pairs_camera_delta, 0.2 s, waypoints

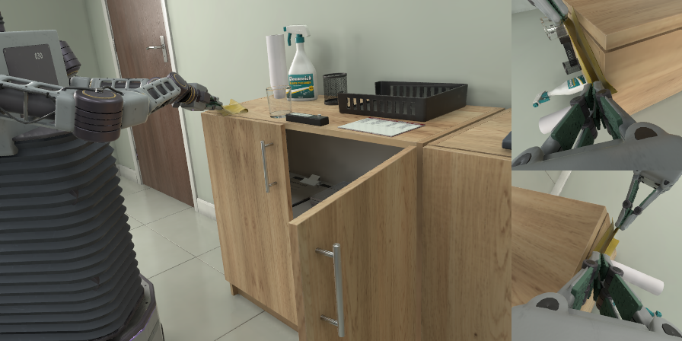R -146 -227 1563, 48 10 87, 11 -99 6, 2. L -165 -266 1717, 95 24 -19, -15 91 38, 2. Camera 1091, -11 -94 -31

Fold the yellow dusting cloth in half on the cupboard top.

R: position x=-2 y=+4 z=+0 rotation rx=-0.1 ry=+0.2 rz=-0.3 grip=+11 | L: position x=-3 y=+3 z=+0 rotation rx=-0.1 ry=+0.1 rz=-0.1 grip=+11
